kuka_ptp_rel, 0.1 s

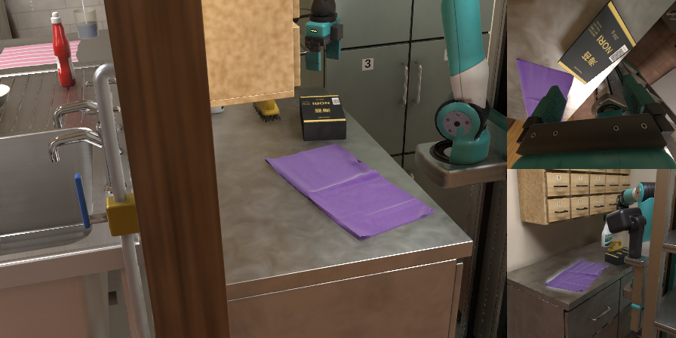R joints 40 2 106 0 72 6, 501 -329 191, 0 0 -100, -72 -69 0, 94. Torso joints 540. Camera 995 1170 690, -17 -87 -46, -97 22 -5

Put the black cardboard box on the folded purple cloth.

PTP_REL {A1 0.02, A2 0.02, A3 0.22, A4 -0.03, A5 -0.27, A6 0.28}
SET_torso({t1 -9.6})
